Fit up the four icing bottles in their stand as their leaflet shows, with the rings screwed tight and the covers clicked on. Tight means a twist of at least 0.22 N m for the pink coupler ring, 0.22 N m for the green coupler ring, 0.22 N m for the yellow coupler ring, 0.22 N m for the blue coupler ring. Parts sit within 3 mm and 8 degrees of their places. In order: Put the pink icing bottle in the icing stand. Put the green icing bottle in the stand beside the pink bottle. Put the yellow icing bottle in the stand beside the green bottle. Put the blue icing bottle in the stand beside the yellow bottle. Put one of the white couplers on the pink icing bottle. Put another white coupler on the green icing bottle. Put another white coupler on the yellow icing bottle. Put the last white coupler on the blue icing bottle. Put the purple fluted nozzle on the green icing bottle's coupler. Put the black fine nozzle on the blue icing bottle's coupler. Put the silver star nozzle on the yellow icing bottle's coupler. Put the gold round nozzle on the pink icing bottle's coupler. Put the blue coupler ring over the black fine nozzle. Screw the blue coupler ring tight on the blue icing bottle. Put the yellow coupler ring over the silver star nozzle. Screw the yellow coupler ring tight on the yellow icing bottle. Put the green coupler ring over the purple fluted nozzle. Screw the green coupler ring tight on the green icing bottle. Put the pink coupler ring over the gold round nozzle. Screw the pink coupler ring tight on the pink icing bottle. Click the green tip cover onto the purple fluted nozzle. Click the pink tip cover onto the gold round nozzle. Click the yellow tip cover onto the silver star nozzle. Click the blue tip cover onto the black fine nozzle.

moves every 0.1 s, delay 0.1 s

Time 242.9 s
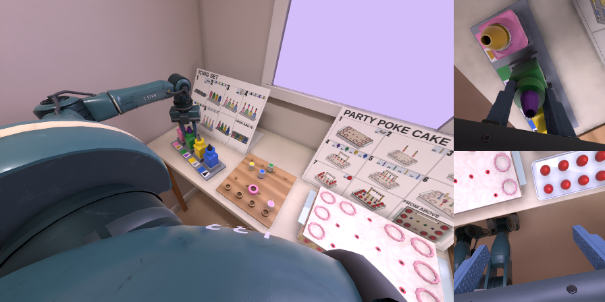C546 R610559229501600499579499438110e612532160 L457605381500600499600500506036e404547327 E538546

L501500500500504500500
hold
L501500500500504500500
hold
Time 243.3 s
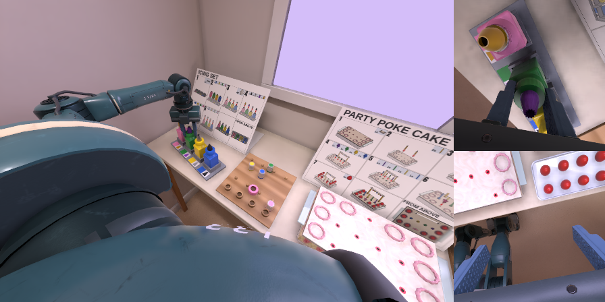C546 R610559229501600499579499438110e612532160 L457605381500600499600500503037e404547327 E538546

L500500500500500500500
L500500500500499500500
hold
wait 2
L500500500500500500515
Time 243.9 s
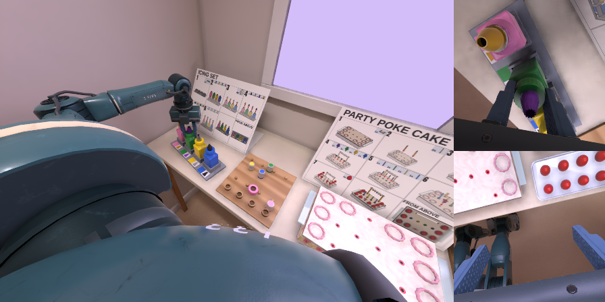C546 R610559229501600499579499438110e612532160 L457605381500600499600500503036e404547327 E538546

L500499500500500500514
L500492500
L501482500500499500500
L505470496500496500500
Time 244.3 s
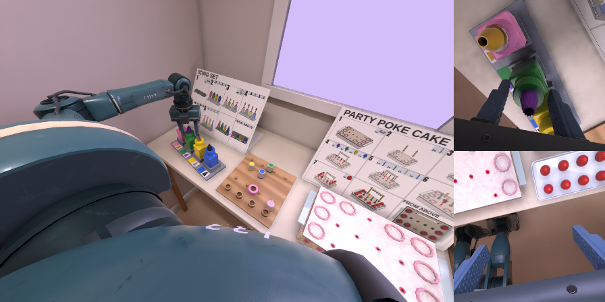C546 R610559229501600499579499438110e612532160 L457603381500600499600500503050e404546328 E538546

L510464491500493500500
L518473484500487500500
L525485478500482500503
L529493475500481500500
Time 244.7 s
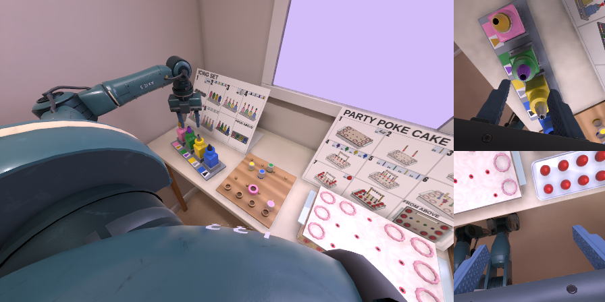C546 R610559229501600499579499438110e612532160 L463590376500600500598500518050e406546329 E538546

L529496475500480499500
L529498475499480499496
L529498475499480500500
L528499474500480500500
